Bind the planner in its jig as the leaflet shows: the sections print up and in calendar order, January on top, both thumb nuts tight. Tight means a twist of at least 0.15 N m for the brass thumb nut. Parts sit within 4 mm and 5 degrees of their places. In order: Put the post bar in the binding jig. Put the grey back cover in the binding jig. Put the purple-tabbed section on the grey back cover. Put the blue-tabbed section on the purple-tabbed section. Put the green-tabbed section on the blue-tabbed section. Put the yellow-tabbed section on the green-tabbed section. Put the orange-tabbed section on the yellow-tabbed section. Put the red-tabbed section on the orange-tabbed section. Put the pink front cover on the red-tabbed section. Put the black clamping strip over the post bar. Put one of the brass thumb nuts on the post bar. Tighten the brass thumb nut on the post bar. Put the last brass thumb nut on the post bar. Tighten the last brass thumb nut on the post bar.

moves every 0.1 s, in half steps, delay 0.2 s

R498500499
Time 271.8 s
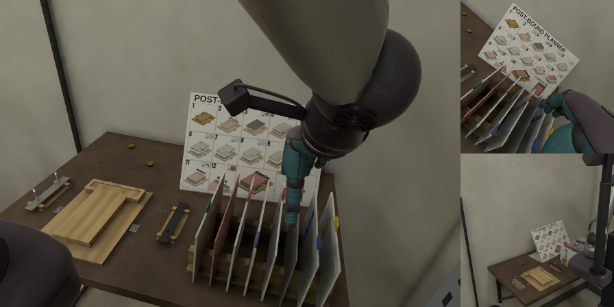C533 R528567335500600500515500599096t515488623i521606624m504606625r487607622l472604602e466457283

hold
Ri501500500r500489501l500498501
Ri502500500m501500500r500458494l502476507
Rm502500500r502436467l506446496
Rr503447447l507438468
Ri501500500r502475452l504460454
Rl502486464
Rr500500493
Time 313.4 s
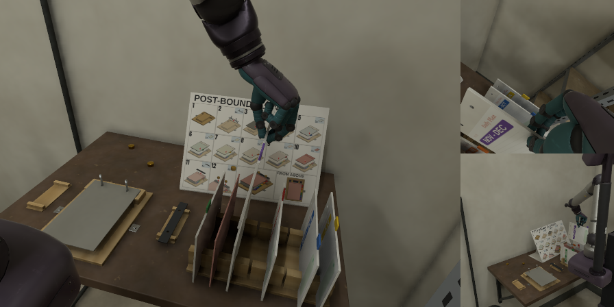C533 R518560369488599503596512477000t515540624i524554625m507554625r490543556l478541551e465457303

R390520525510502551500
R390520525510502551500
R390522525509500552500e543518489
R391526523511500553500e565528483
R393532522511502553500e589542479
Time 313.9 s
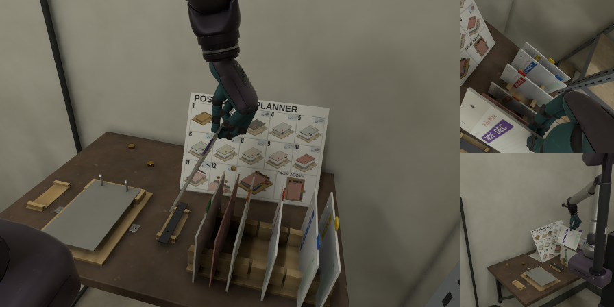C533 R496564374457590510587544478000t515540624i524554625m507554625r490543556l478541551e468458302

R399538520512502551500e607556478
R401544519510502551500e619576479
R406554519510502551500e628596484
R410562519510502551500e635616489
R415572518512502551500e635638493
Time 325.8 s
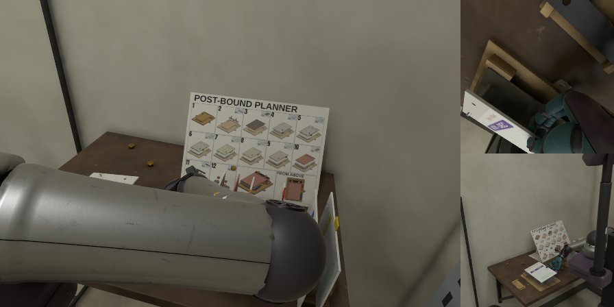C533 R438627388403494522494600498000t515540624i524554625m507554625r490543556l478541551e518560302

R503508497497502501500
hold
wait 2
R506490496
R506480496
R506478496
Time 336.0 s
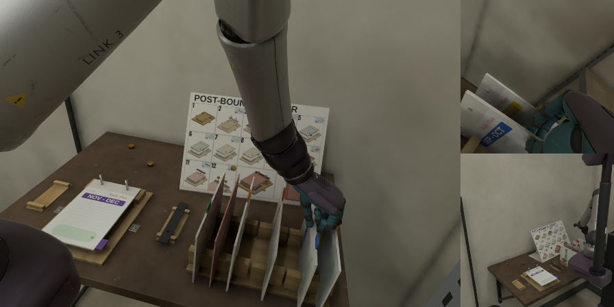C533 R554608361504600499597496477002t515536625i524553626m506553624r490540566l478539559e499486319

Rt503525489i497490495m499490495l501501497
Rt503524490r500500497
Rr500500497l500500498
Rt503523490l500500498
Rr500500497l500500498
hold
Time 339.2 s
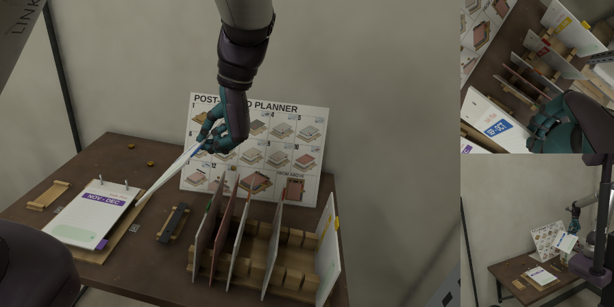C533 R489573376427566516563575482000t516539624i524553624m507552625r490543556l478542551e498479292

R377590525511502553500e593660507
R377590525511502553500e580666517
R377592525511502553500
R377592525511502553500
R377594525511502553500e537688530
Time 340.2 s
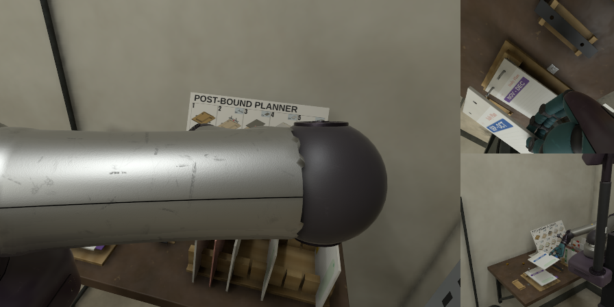C533 R441609387403499523498600495000t516539624i524553624m507552625r490543556l478542551e521545299

R487552500
hold
hold
hold
hold
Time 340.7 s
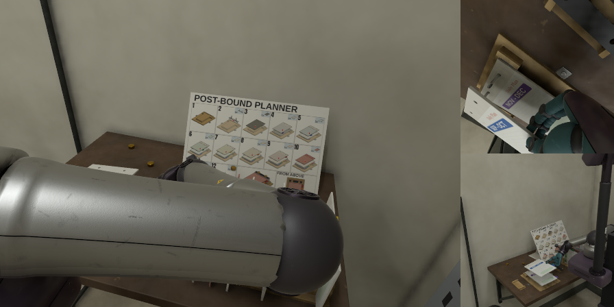C533 R438619388403495524494600496000t516539624i524553625m507552625r490543556l478542551e519555301

hold
R499516497506498501500
R500530496511496500500
R502534496511496500500
R501526498
R501516498
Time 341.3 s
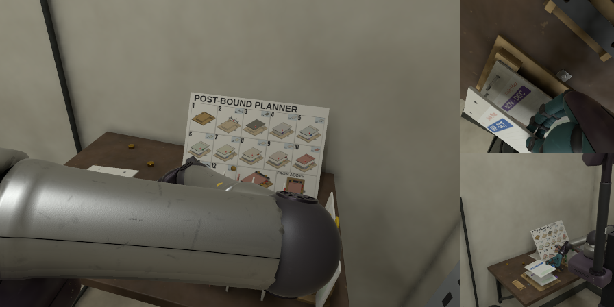C533 R438622388403495522494600499000t516539624i524553625m507552625r490543556l478542551e519558300

R499510497
R501508498
R503508499
R501506498500500500500
R500508496
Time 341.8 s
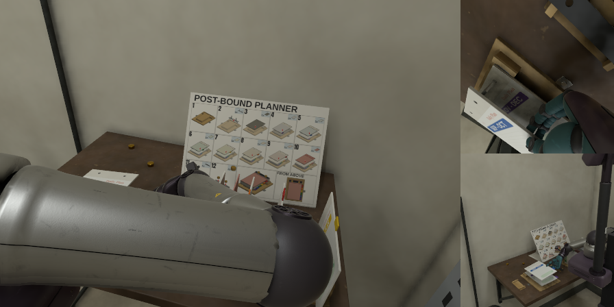C533 R438625388403494522494600501000t516539624i524553625m507552625r490543556l478542551e518560300

R496508494500502500500
R494510495500504500500
R501510498500500500500
R507510503499494502500
R504510500499498502500
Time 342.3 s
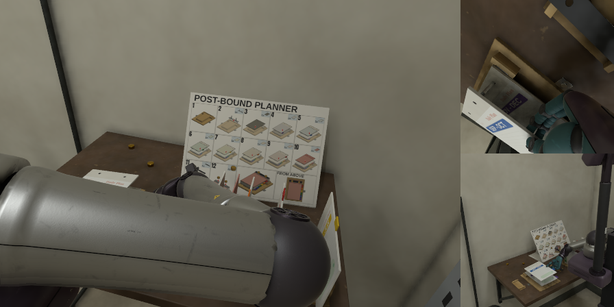C533 R438626388403495522495600502000t516539624i524553624m507552625r490543556l478542551e518561300

R501510498497504501500
R501512498
R503512497497502501500
hold
R505508498
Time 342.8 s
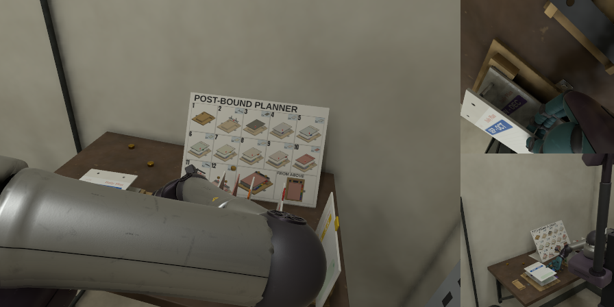C533 R438627388403495522495600501000t516539624i524553624m507553625r490543556l478542551e518562300

hold
hold
hold
R507492499
R507480499
R507478499
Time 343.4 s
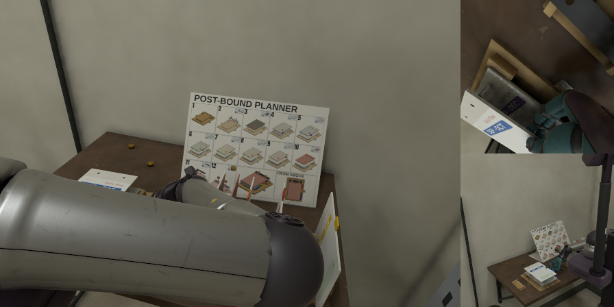C533 R437628388402494521494600501000t516539624i524553624m507553625r490543556l478542551e517563300

Rt503524489i498493497
R507492499500500500500
hold
hold
hold
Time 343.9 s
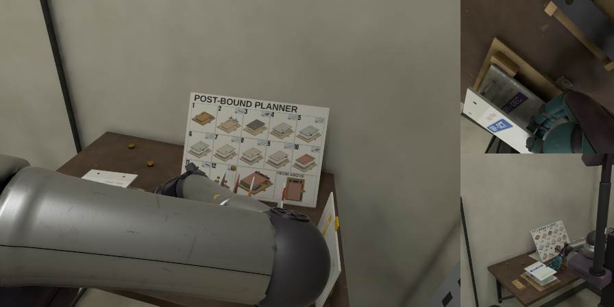C533 R438625388402494521494600501000t516539624i524553625m507553625r490543556l478542551e518561300

R505498502
R507496503
hold
R508500501
R507502499
R505504498
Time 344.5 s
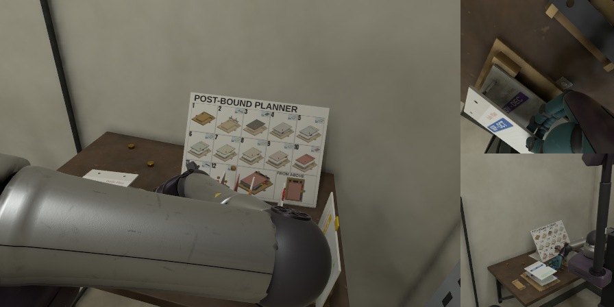C533 R438624388402494521494600501000t516539624i524554625m507553625r490543556l478542551e518560300

R505506498
R504508495
R503508497
R502510501
R504510502499498502500
R504512502499496502500
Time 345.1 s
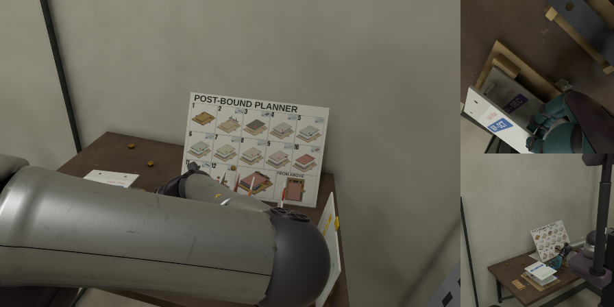C533 R439625388402495521495600501000t516539624i524554625m507553625r490543556l478542551e518561300

R501512498499500502500
R497514497500506500500
R503514499498504499500
R507514499497498501500
R507512499
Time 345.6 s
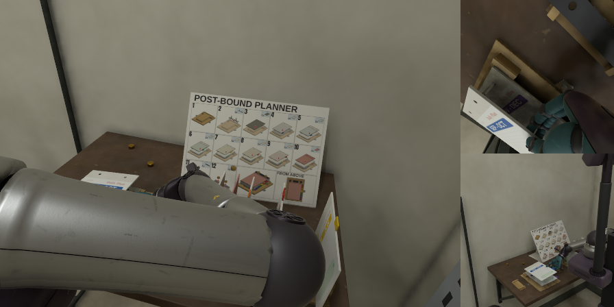C533 R438626389402494521495600502000t516539624i524553625m507553625r490543556l478542551e518562300

R505512498499500502500
hold
hold
hold
R505508498497502501500
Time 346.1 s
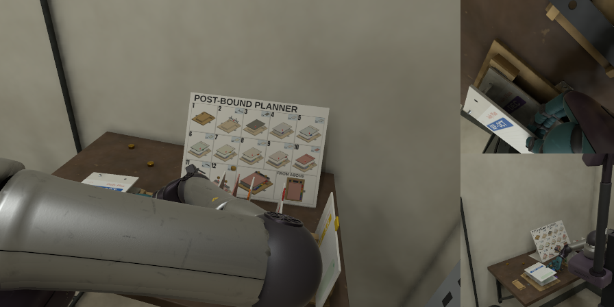C533 R438627388402494520495600502000t516539624i524554625m507553625r490543556l478542551e517563300

hold
hold
R505492498
R505482498
R507480499
hold
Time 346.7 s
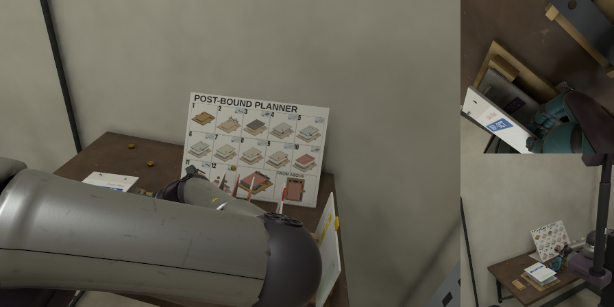C533 R438627388402494520494600501000t516539624i524554624m507553625r490543556l478542551e517563300

hold
hold
hold
hold
R505492498e502490501
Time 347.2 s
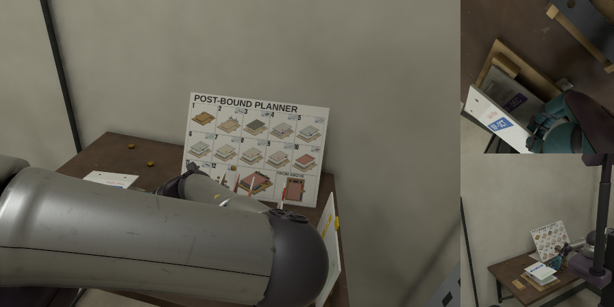C533 R438625388402494521494600501000t516539624i524554625m507553625r490543556l478542551e518561300

R505488498
R506488496
R503492497
hold
hold
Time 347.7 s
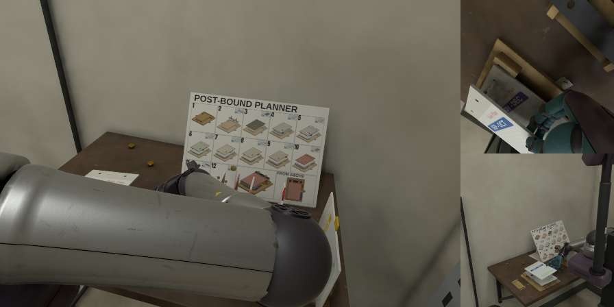C533 R439624388402494521494600501000t516539624i524554625m507553625r490543556l478542551e518559300

hold
R496498498
R493498497
Rt501524489i498493498m498489494
R495500498
R496502498
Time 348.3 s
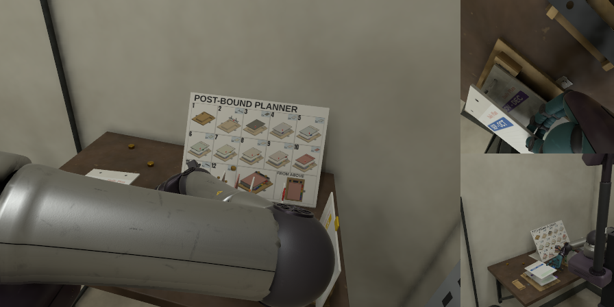C533 R439623388402494521494600501000t516539624i524554625m507553625r490543556l478542551e518559300

R498504499
R498506499i498492497m500490495
R501506498
R501506498
R500506496
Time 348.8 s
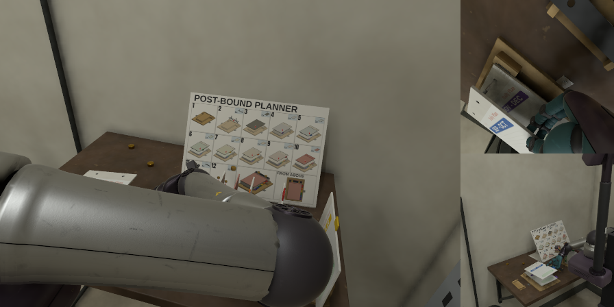C533 R438624388402494521494600501000t516539624i523554625m506552624r490543556l478542551e518560300

R496506494500502500500
R494508493500504500500
R499510497500498500500
R505510502500494500500
R503510499500498500500
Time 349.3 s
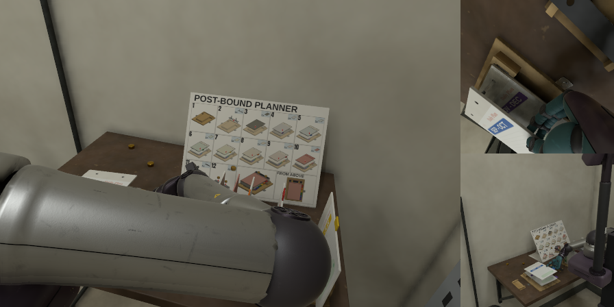C533 R438625388403494522495600501000t515539624i523554625m506553625r490543556l478542551e518561300

R498510499500504500500
R499510497
R502510496497500501500
R503508497
hold
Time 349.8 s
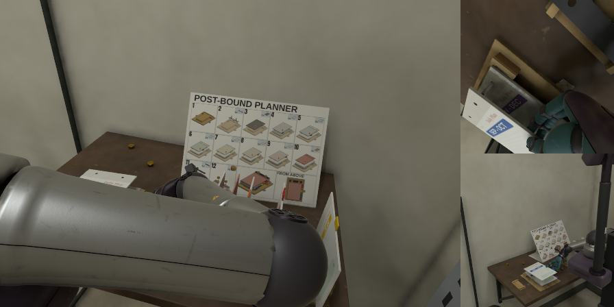C533 R438627388402495521495600502000t515540624i523554625m506553625r490543556l478542551e518562300

hold
hold
R505492502
R505480502
R505478502
hold
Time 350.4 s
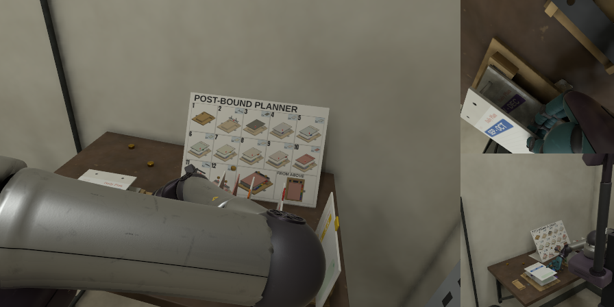C533 R437626387402495520495600501000t515540624i523554625m506553625r490543556l478542551e518562301

hold
hold
hold
R499498497
hold
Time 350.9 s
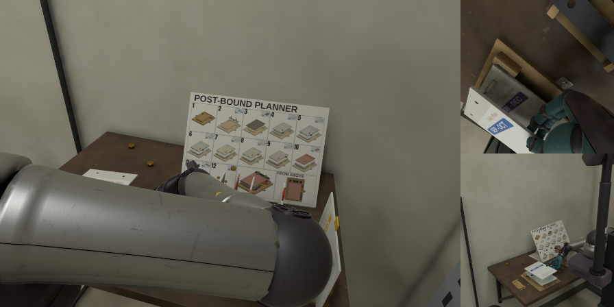C533 R439624388402495520495600500000t515540624i523554625m506553625r490543556l478542551e518560300

R499498497502504501500
R499498497502506501500t501523490i499491497
hold
hold
hold
hold
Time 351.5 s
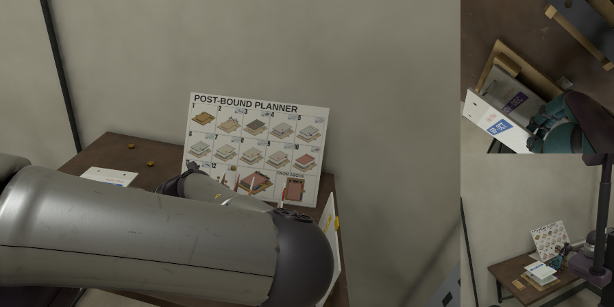C533 R439624388403494523495600501000t515539624i525553625m506553625r490543556l478542551e518560299

R497502497t501524489i498493497
R497506497500502500500
R498508495
R500510496
R500510496
R502510496
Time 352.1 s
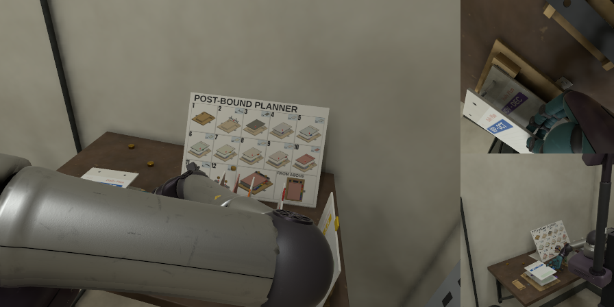C533 R438625388403495524495600501000t515539624i524554625m506553625r490543556l478542551e518561298

R502510496
R502510496
R503510499
R504510502499498502500
R505512502499496502500
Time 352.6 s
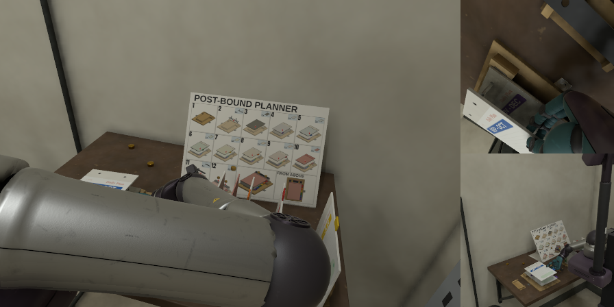C533 R438626388403495524495600502000t515539624i524554625m506553625r490543556l478542551e518562298

R507512503
R503514499497502501500
R500514496497508501500
R500516496
R502514495499502502500
